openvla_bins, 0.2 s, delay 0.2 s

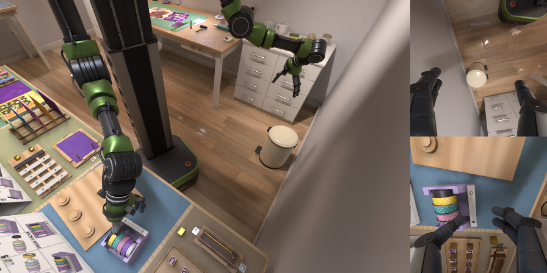R -240 269 629, 1 63 78, 41 -71 57, 48, tips 0 -34 145, 12 31 147, -12 32 147. L 428 -267 1024, -3 65 76, -59 -63 51, 126, tips 0 75 145, 12 -74 147, -12 -74 147. Base. Camera 761, 3 -65 -76

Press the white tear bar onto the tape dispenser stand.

133 111 127 126 127 130 140 128 128 128 128 128 128 128 128 128 128 128 128 128 128 128 255 128 128 128 128 128 128 128 128 128 128 128 128
